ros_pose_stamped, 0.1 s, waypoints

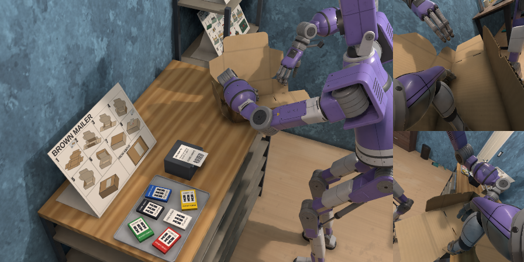R 337 -207 928, 0 0 -100, 31 95 0, 62, tips 15 8 125, 21 85 126, 4 85 126, -12 86 122. L 486 -64 828, -1 -2 -100, 44 90 -2, 96, tips 13 23 117, 21 -116 118, 5 -120 119, -12 -117 116. Base. Camera 67 1389 2067, 30 -66 -68, -91 -41 0
right_pose: {position: {x: 0.3368, y: -0.2072, z: 0.9285}, orientation: {x: 0.159, y: 0.987, z: 0.000, w: 0.000}}
right_gripper: {position: 0.0625}
right_thumb: {thumb_x: 0.0151, thumb_y: 0.0078, thumb_z: 0.1247}
right_index: {index_x: 0.0211, index_y: 0.0852, index_z: 0.1256}
right_middle: {middle_x: 0.0039, middle_y: 0.0854, middle_z: 0.1255}
right_ring: {ring_x: -0.0122, ring_y: 0.0857, ring_z: 0.1215}
left_pose: {position: {x: 0.4860, y: -0.0641, z: 0.8284}, orientation: {x: -0.226, y: -0.974, z: 0.010, w: 0.002}}
left_gripper: {position: 0.0960}
left_thumb: {thumb_x: 0.0134, thumb_y: 0.0232, thumb_z: 0.1169}
left_index: {index_x: 0.0209, index_y: -0.1161, index_z: 0.1183}
left_middle: {middle_x: 0.0052, middle_y: -0.1204, middle_z: 0.1186}
left_ring: {ring_x: -0.0121, ring_y: -0.1169, ring_z: 0.1159}
base: {forward: 0.0000, left: 0.0000, turn_left: 0.000}

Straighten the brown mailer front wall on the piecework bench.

right_pose: {position: {x: 0.3379, y: -0.2073, z: 0.9284}, orientation: {x: 0.165, y: 0.986, z: -0.001, w: 0.000}}
right_gripper: {position: 0.0623}
right_thumb: {thumb_x: 0.0151, thumb_y: 0.0074, thumb_z: 0.1245}
right_index: {index_x: 0.0212, index_y: 0.0854, index_z: 0.1258}
right_middle: {middle_x: 0.0035, middle_y: 0.0849, middle_z: 0.1261}
left_pose: {position: {x: 0.4901, y: -0.0701, z: 0.8234}, orientation: {x: -0.159, y: -0.987, z: 0.007, w: 0.004}}
left_thumb: {thumb_x: 0.0160, thumb_y: 0.0219, thumb_z: 0.1179}
left_index: {index_x: 0.0209, index_y: -0.1163, index_z: 0.1182}
left_middle: {middle_x: 0.0022, middle_y: -0.1154, middle_z: 0.1206}
left_ring: {ring_x: -0.0124, ring_y: -0.1169, ring_z: 0.1159}
base: {forward: 0.0001, left: 0.0005, turn_left: 0.000}
